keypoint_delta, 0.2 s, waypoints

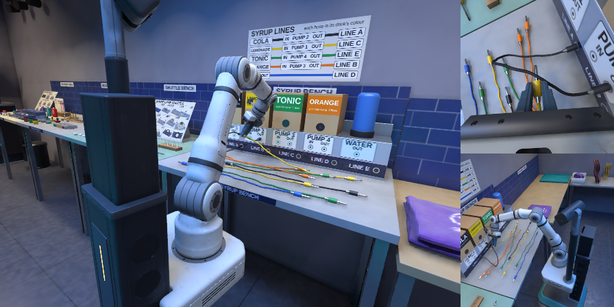R 80 209 1149, -44 86 28, 73 15 67, 14. Base. Camera 348, 1 27 96, 100 -4 0

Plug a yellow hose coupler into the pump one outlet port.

R483501507523503530507498506 B501500500
